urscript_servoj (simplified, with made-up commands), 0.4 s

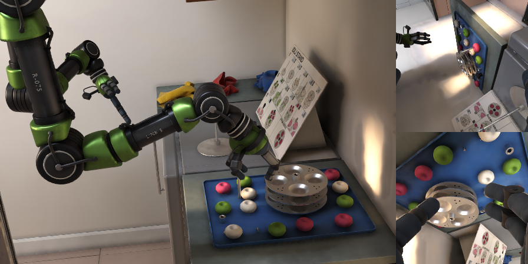R joints 16 -3 115 -4 -67 -143, 531 -304 1051, 26 27 -93, -71 71 1, 48, tips 0 -33 146, 12 32 147, -12 32 147. L joints 52 -9 107 34 -106 -136, 349 299 1044, 18 -92 -35, 30 39 -87, 126, tips 0 75 145, 12 -74 147, -12 -74 147. Torso joints 805. Base. Camera 28 -1333 1704, 30 85 -42, 93 -36 -7
right: servoj([0.2729, -0.0516, 1.9988, -0.0685, -1.1737, -2.4884])
right: rq_move(159)
right: set_thumb([0.000, -0.033, 0.146])
right: set_index([0.012, 0.032, 0.147])
right: set_middle([-0.012, 0.032, 0.147])
left: servoj([0.8990, -0.1490, 1.8745, 0.5975, -1.8483, -2.3727])
left: rq_move(0)
left: set_thumb([0.000, 0.075, 0.145])
left: set_index([0.012, -0.074, 0.147])
left: set_middle([-0.012, -0.074, 0.147])
set_torso([0.805])
set_base([0.000, 0.000, 0.0000])

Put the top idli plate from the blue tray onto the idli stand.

right: servoj([0.2838, -0.0652, 2.0176, -0.0582, -1.1744, -2.4979])
right: rq_move(158)
right: set_thumb([0.000, -0.034, 0.146])
left: servoj([0.9096, -0.1629, 1.8937, 0.6001, -1.8552, -2.3808])
set_base([0.041, 0.017, 0.0295])
